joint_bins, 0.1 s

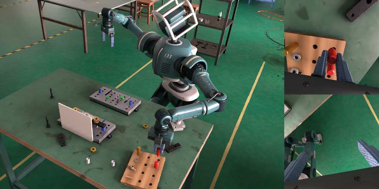R joints 41 101 -7 118 -64 115 -151, 269 -419 266, 0 0 -100, 0 -100 0, 110. L joints 95 68 -95 81 -88 89 -133, 479 462 80, 0 0 -100, -55 83 0, 19. Torso joints 326. Base. Camera 1096 1110 1003, -50 -66 -56, -82 57 5

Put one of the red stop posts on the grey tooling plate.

127 128 129 128 128 128 128 255 130 125 131 137 129 132 141 0 128 128 128 128
